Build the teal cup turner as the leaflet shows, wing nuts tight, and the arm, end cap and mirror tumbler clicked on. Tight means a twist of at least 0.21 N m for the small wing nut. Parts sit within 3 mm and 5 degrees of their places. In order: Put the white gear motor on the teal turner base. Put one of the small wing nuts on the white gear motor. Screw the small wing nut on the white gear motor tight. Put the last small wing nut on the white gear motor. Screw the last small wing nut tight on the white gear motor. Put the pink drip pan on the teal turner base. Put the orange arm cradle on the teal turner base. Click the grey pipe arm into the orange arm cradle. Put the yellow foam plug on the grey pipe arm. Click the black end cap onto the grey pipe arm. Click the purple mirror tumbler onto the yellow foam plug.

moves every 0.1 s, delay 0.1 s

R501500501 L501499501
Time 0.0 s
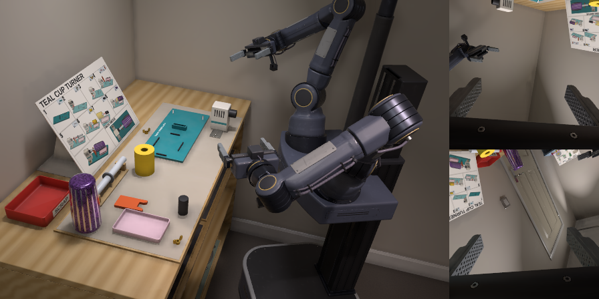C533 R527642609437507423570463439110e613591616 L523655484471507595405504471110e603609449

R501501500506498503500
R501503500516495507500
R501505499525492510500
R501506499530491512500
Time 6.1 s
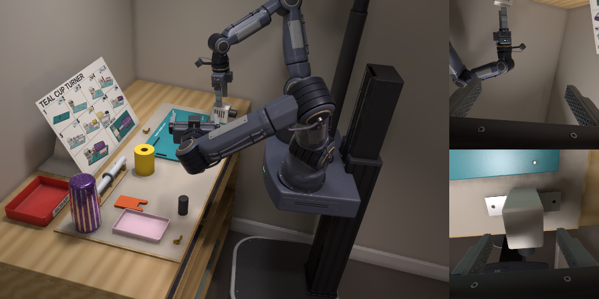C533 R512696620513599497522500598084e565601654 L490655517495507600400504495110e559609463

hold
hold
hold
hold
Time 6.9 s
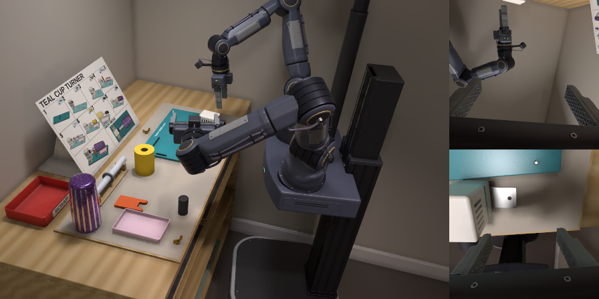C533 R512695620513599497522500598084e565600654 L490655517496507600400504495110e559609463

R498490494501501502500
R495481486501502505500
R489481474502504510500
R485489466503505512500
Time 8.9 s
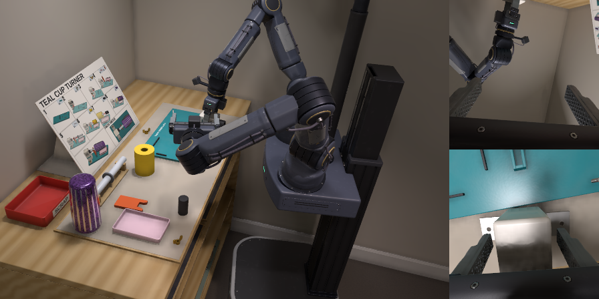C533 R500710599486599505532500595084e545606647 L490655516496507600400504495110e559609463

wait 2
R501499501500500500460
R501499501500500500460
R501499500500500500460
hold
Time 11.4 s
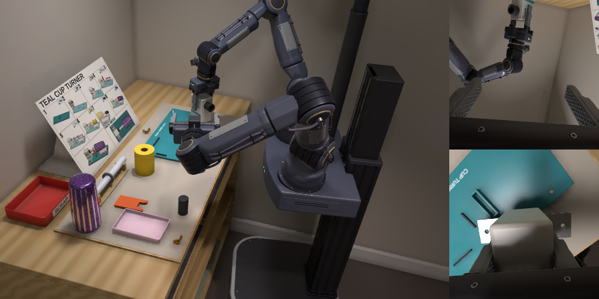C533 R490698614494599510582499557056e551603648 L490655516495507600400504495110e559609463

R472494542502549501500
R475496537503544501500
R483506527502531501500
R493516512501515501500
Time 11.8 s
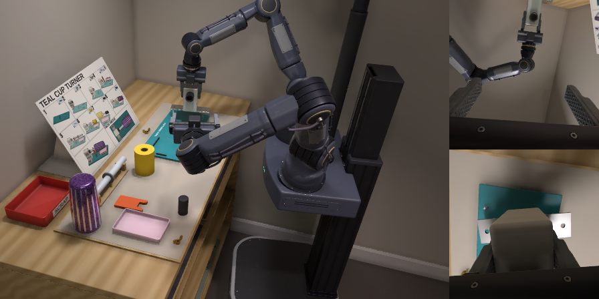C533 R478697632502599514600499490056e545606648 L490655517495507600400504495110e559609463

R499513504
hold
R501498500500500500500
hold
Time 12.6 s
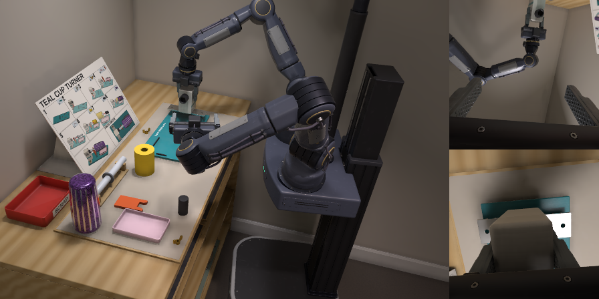C533 R476702635504599514597500477056e542608648 L490655517496507600400504495110e559609463

R503504500
R502504500
R502504501
R501504501
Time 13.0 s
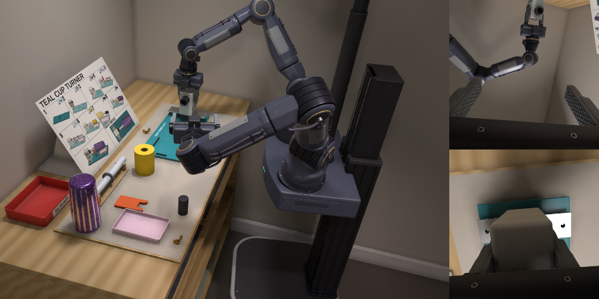C533 R477704635503599514597500477056e541609648 L490655517496507600400504495110e559609463

R501498500
R501498501
hold
hold
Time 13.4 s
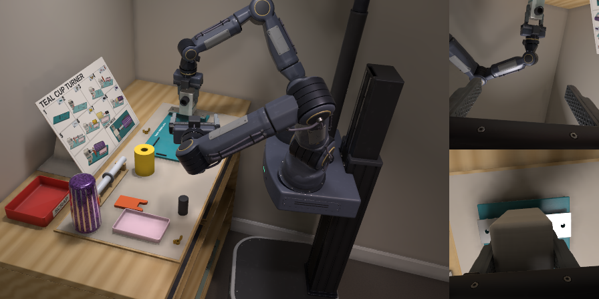C533 R477704635503599514597500477056e541609648 L490655517496507600400504495110e559609463

hold
hold
R501497498499500500500
R501497497
R501498497
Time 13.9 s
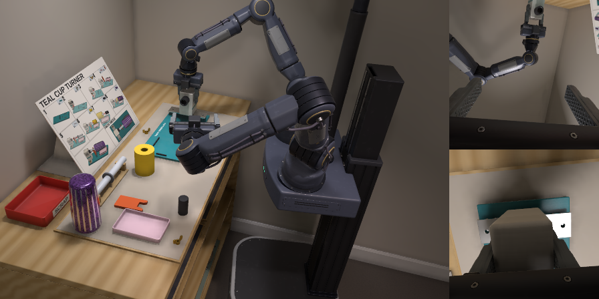C533 R477704635504599514597500477056e541609648 L490655517496507600400504495110e559609463

R501498499499500500500
hold
R501498500
hold
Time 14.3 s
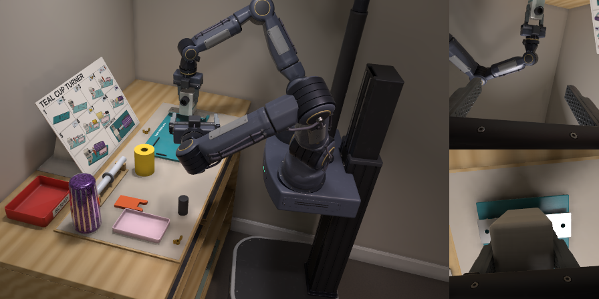C533 R477704634504599513597499477056e541609648 L490655517496507600400504495110e559609463

R501495500
R501491501
R501489502
R501489502501500500500
R501490502
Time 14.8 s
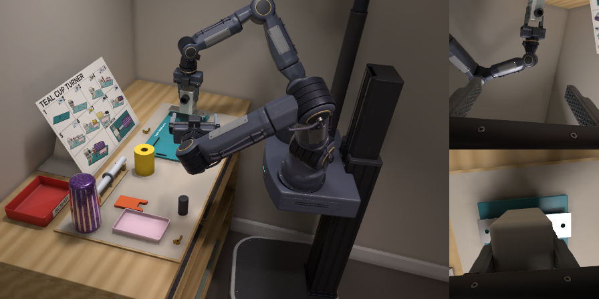C533 R477702635504599513597499477056e542608648 L490655517496507600400504495110e559609463

R502490501
R502493501
hold
hold
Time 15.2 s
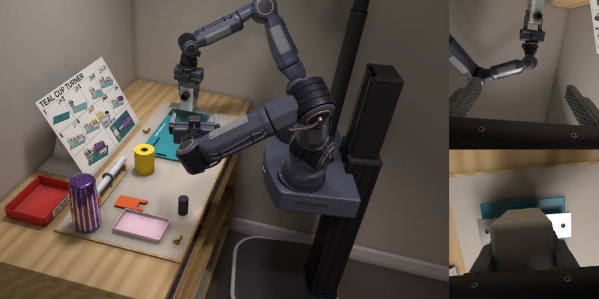C533 R477699635504599514597499477056e544607648 L490655517496507600400504495110e559609463

hold
R501499500
R501501500
R501502500
R501502500
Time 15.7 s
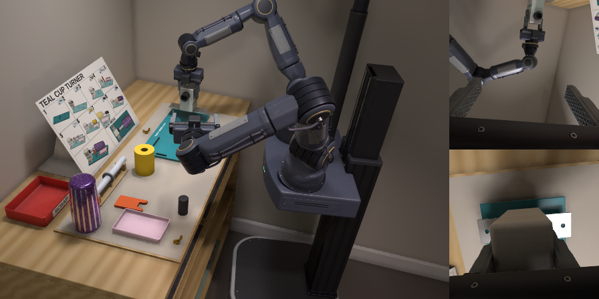C533 R477700635504599514597499477056e543607648 L490655517496507600400504495110e559609463

R501502500
R501502500
R501501500
R501501501
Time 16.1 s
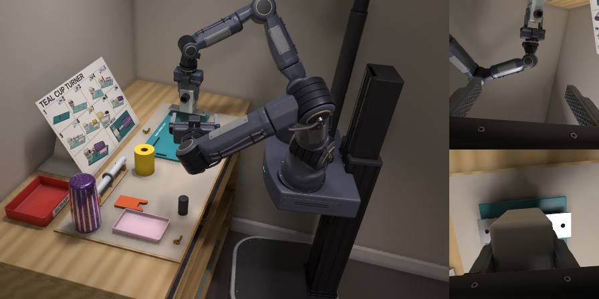C533 R477701635504599514597499477056e543608648 L490655517496507600400504495110e559609463

R501502501
R501502500
R501501500
R501501500
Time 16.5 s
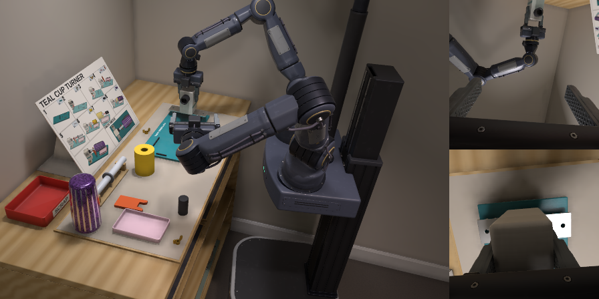C533 R477703635504599514597499477056e542608648 L490655517496507600400504495110e559609463

R501502500
R501502500
R501501500
R502501500
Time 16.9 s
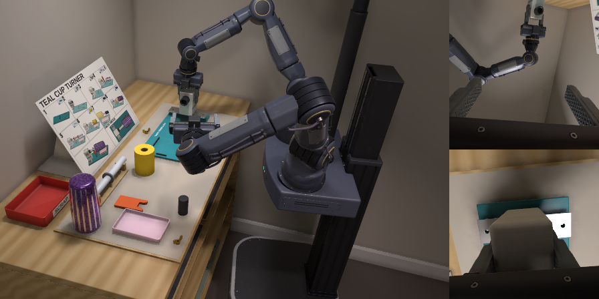C533 R477704635504599514597500477056e541609648 L490655517496507600400504495110e559609463

R502502500
hold
R501501501
hold
R502501501500500500500
hold
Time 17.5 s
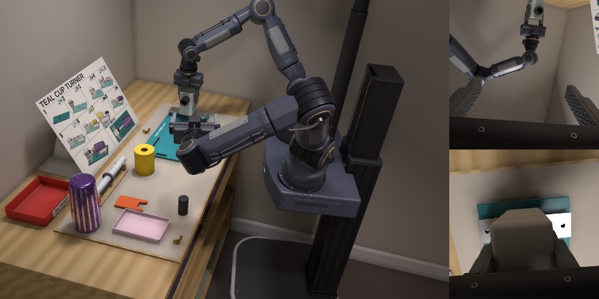C533 R477704635503599514597500477056e541609648 L490655516496507600400504495110e559609463

R502501500
R502501499
hold
R501501500
hold
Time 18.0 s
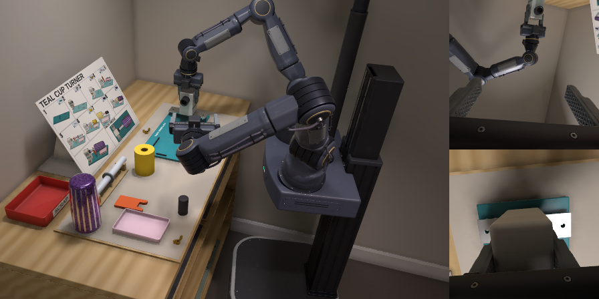C533 R477704635503599514597500477056e541608647 L490655517496507600400504495110e559609463

R500501500
R500501501
R501501502
hold
R502501502
R503501502
hold
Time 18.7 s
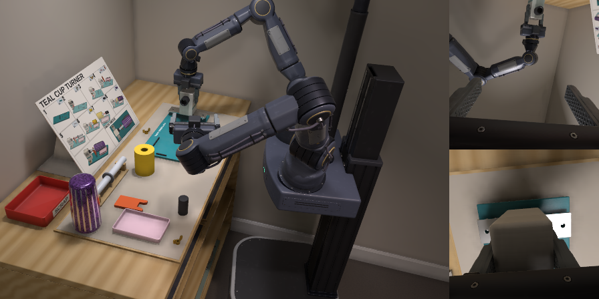C533 R477704635503599514597500477056e542608648 L490655516496507600400504495110e559609463

R504501502
R503500500
R502498499
R501499499
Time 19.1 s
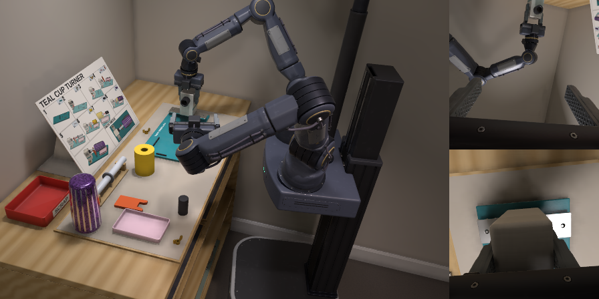C533 R478705636503599514597500477056e542608648 L490655517496507600400504495110e559609463

R501500499500500500500
R501501499500499501500
R500501500
R500501501500500501500
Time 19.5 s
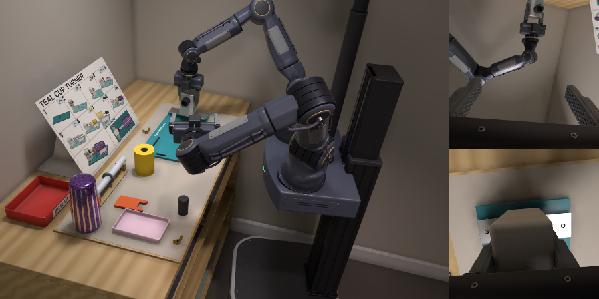C533 R478706635502599514597501478056e541609648 L490655517496507600400504495110e559609463

R500501500
R501501500
R501501500
R501502500
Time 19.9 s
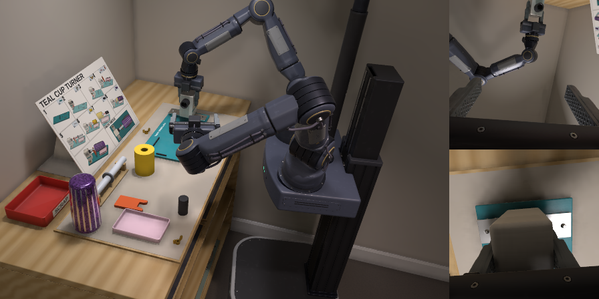C533 R477707635502599514597502477056e541609648 L490655517496507600400504495110e559609463

R501502500
R501502500
R501502500
R501502500
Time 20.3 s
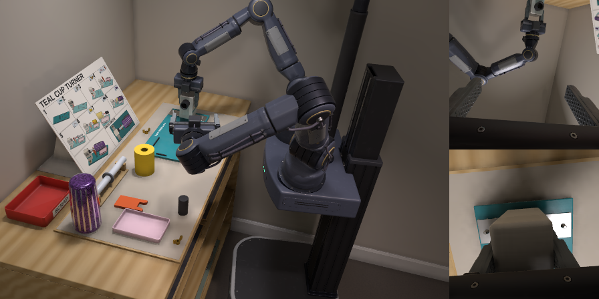C533 R477708635503599514597500477056e540610648 L490655517496507600400504495110e559609463

R501502500501500500500
R502502500500500499500
R502501501500500498500
hold
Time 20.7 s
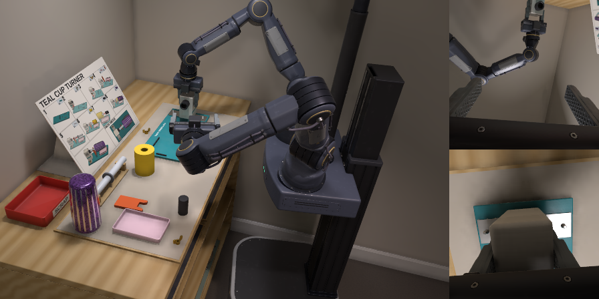C533 R477708635504599515597500477056e540610647 L490655516496507600400504495110e559609463

hold
R501498500500500500500
hold
hold
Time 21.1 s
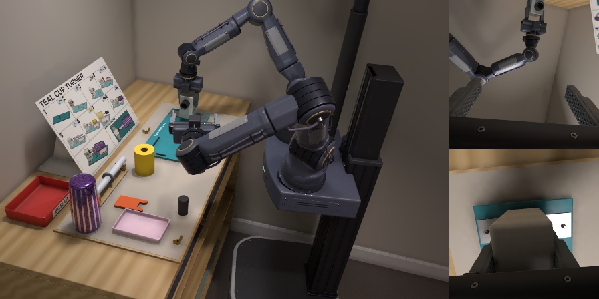C533 R477708635504599515597500477056e540610647 L490655517496507600400504495110e559609463

hold
hold
R501499499499500500500
R501500497
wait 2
R501500497498500500500
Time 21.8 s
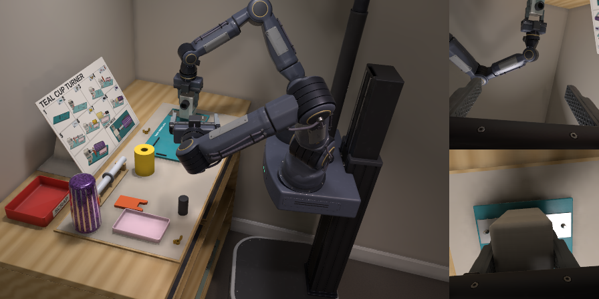C533 R477708635504599515597500477056e540610647 L490655517496507600400504495110e559609463

hold
hold
R501498500500500500500
hold
hold
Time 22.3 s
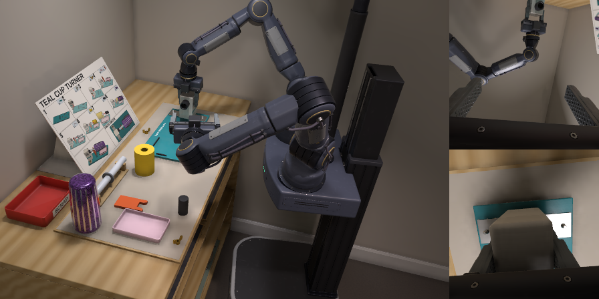C533 R477708635504599515597500477056e540610647 L490655517496507600400504495110e559609463

hold
R501499500500500500520
hold
hold
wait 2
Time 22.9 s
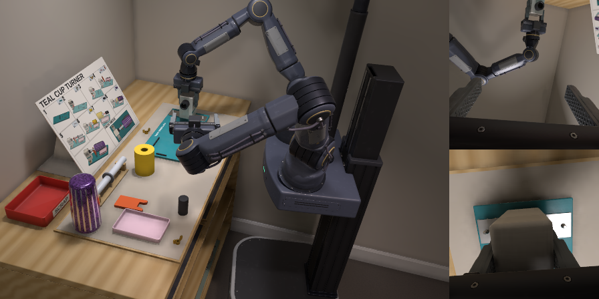C533 R477708635504599515597500477069e540610647 L490655516496507600400504495110e559609463

R501500500
R501499500
R500489499498500500500
R499475497
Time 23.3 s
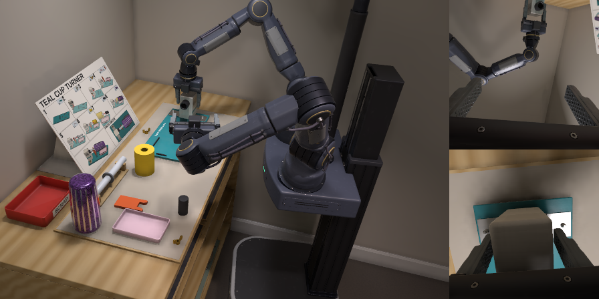C533 R477707635504599514597500477076e540609647 L490655517496507600400504495110e559609463

R498462494498502501500
R497456489497506502500
R490459481492515503500
R480468472488524505460
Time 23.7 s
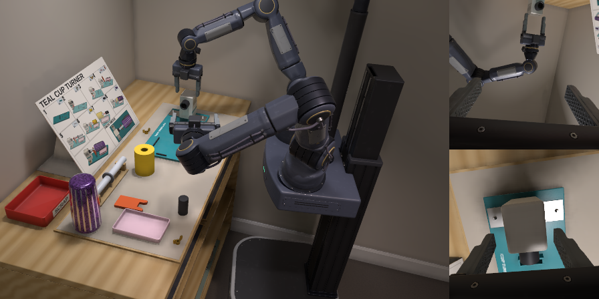C533 R475690630502600508595501467076e545605646 L490655516496507600400504495110e559609463

R472491468487525505460
R469513468489520505460
R468526470491516505500e472519495
R467528470492515505460
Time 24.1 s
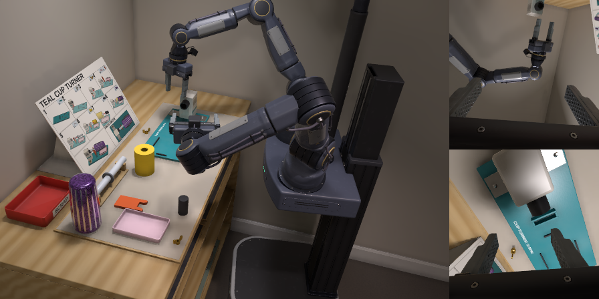C533 R462692617495600492580499440054e537610643 L490655516495507600400504495110e559609463

R467528471492514506474
R466528470493512507500
R467527471493511509500
R469525473493510509500
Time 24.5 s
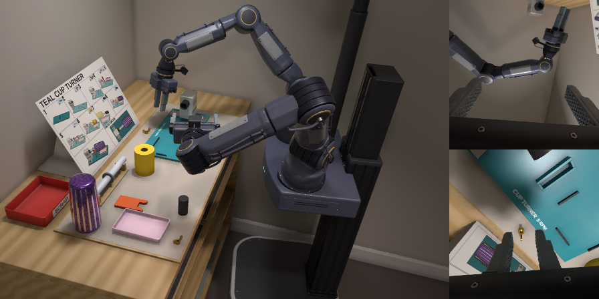C533 R449703606486598485569499428028e528616640 L490655516495507600400504495110e559609463

R477524480495507507500
R488523490498503504500
R496516496
R500506499
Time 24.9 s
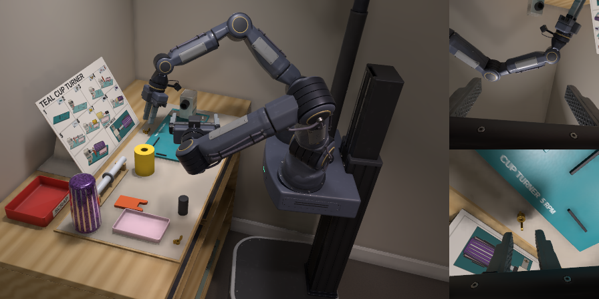C533 R440713599477595481563500422028e521623635 L490655516496507600400504495110e559609463

R501500501
hold
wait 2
R500511501
R499522502500501500500e491514503
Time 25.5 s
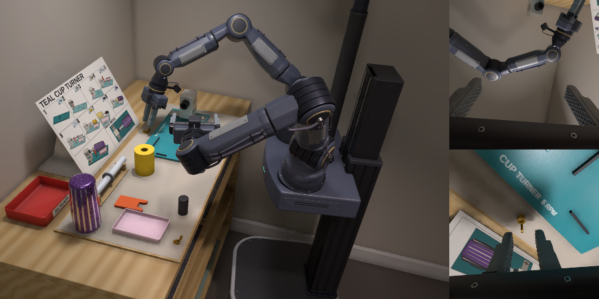C533 R440714599476595481563500422028e520624635 L490655516496507600400504495110e559609463

R498526502e490516502
R498520501
R500511500
hold
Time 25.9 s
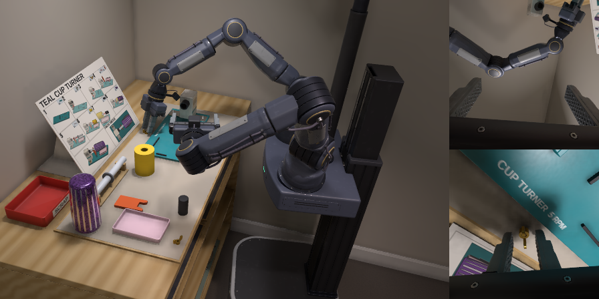C533 R439723599477595481562500422028e517629635 L490655516496507600400504495110e559609463

hold
R501499501500500500472
hold
hold
hold
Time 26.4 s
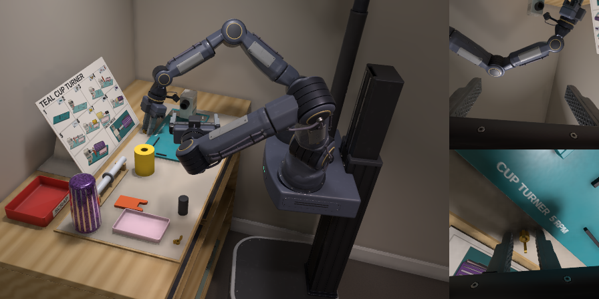C533 R439724599477595481562500422024e517629635 L490655516496507600400504495110e559609463

hold
hold
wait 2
R502485500500498501500
R503472502501494500500
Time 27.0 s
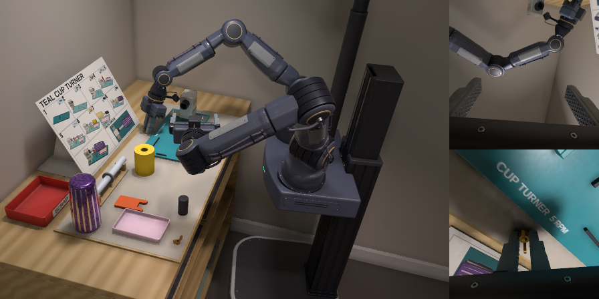C533 R439724599477595481562500422013e518628636 L490655516496507600400504495110e559609463

R507473510503480499500
R511486518506466498500
R512493524508459498500
R513494524508457498500
